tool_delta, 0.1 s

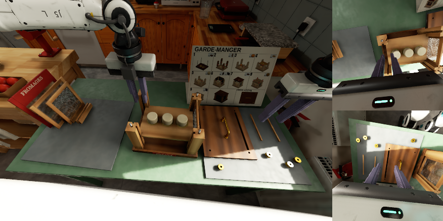R 362 351 236, -1 100 0, -100 -1 6, 50. L -95 339 314, 1 100 0, 99 -1 -11, 22. Base. Head 6 53. Camera 550, 0 80 61, 100 0 0

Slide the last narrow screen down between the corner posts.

R500500500500500500500 L505453501501499500500 E500500
